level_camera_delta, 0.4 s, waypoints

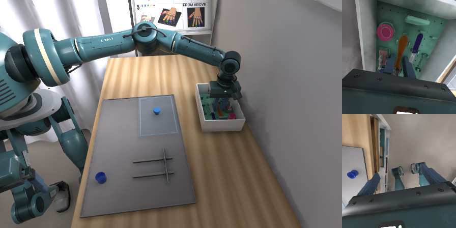R -373 473 171, 0 100 0, -89 0 -46, 110. L 203 540 563, 0 100 0, -100 0 -2, 21. Base. Camera 565, 1 72 70, 100 -1 0

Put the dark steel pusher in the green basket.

L492442489500499500500 B500500500
